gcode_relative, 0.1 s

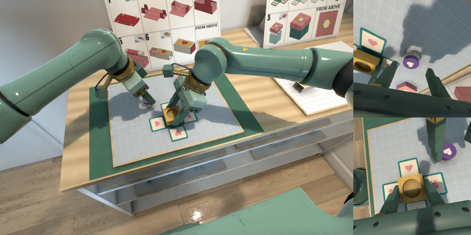R 459 -109 37, 1 50 -86, 100 -2 0, 51. L 555 -46 51, 10 -36 -93, 96 28 0, 64. Base. Camera 155 -22 464, 55 -18 -82, -31 -95 0

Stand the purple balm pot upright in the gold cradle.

T1 G91 G1 X-0.4 Y-0.4 Z-1.3 A0.0 B0.0 C0.0 S45.6
T2 G91 G1 X-0.9 Y-0.3 Z-2.8
